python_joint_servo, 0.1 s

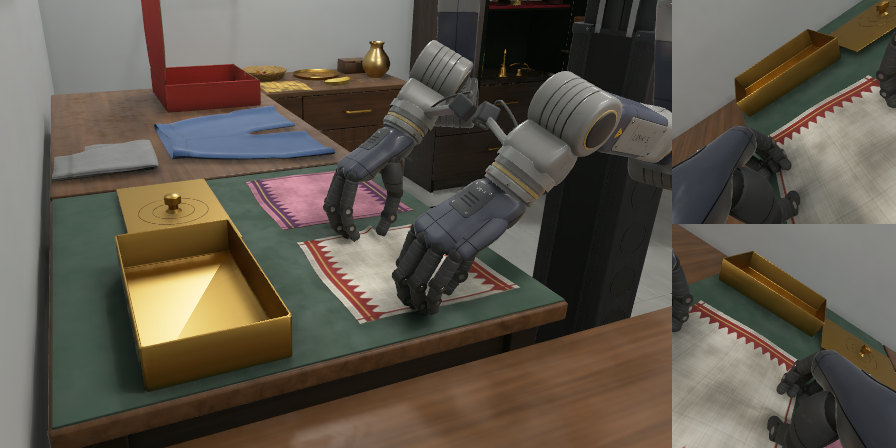R joints -68 3 21 103 -28 -76 55, 397 24 15, 5 13 -99, 99 -11 4, 30, tips 16 28 123, 21 71 125, 4 76 125, -12 71 122, -27 73 110. L joints 11 -7 0 113 17 -70 -15, 416 197 15, 1 -14 -99, -99 11 -2, 29, tips 16 -30 123, 21 -71 125, 4 -77 125, -12 -73 122, -27 -75 109. Torso joints 572. Base. Camera 804 659 359, -45 -80 -41, -88 48 1
right.servo_j([-1.178, 0.057, 0.370, 1.797, -0.488, -1.325, 0.954])
right.gripper.move(0.030)
right.move_thumb(0.016, 0.028, 0.123)
right.move_index(0.021, 0.071, 0.125)
right.move_middle(0.004, 0.076, 0.125)
right.move_ring(-0.012, 0.071, 0.122)
right.move_little(-0.027, 0.073, 0.110)
left.servo_j([0.189, -0.128, -0.004, 1.969, 0.303, -1.229, -0.259])
left.gripper.move(0.029)
left.move_thumb(0.016, -0.030, 0.123)
left.move_index(0.021, -0.071, 0.125)
left.move_middle(0.004, -0.077, 0.125)
left.move_ring(-0.012, -0.073, 0.122)
left.move_little(-0.027, -0.075, 0.109)
torso.move(0.572)
base.move(0.000, 0.000, 0.000)

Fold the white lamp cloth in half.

right.servo_j([-1.176, 0.060, 0.369, 1.798, -0.487, -1.328, 0.951])
right.gripper.move(0.029)
right.move_thumb(0.015, 0.026, 0.124)
right.move_index(0.021, 0.070, 0.125)
right.move_middle(0.004, 0.072, 0.124)
right.move_ring(-0.012, 0.068, 0.122)
right.move_little(-0.027, 0.070, 0.110)
left.servo_j([0.190, -0.125, -0.004, 1.969, 0.303, -1.234, -0.258])
left.gripper.move(0.045)
left.move_thumb(0.015, -0.017, 0.124)
left.move_index(0.021, -0.077, 0.126)
left.move_middle(0.004, -0.077, 0.126)
left.move_ring(-0.012, -0.077, 0.122)
left.move_little(-0.027, -0.079, 0.109)
